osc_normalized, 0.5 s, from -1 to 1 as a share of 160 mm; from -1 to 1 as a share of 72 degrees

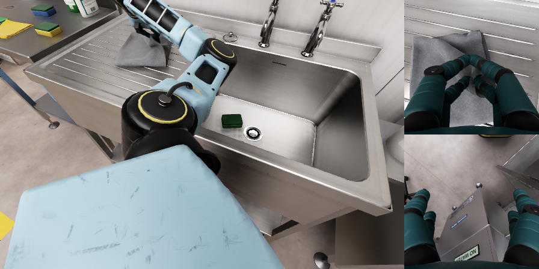R 418 -242 1033, 0 0 -100, 0 100 0, 112, tips 19 -66 131, 19 66 131, -19 66 131, -19 -66 131. L 147 807 990, 30 60 -74, 86 -51 -6, 0, tips 19 3 132, 19 -7 132, -19 -8 133, -19 9 133. Camera 77 71 1301, 20 56 -80, 94 -34 0

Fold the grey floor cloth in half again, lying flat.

[0.000, 0.000, 0.000, 0.000, 0.000, 0.000, -1.00, 0.000, 0.000, 0.000, 0.000, 0.000, 0.000, 0.000, 0.000, 0.000, 0.000, 0.000, 0.000, -0.074, -0.090, -0.132, -0.007, -0.014, -0.024, 1.00, 0.000, 0.000, 0.000, 0.000, 0.000, 0.000, 0.000, 0.000, 0.000, 0.000, 0.000, 0.000]
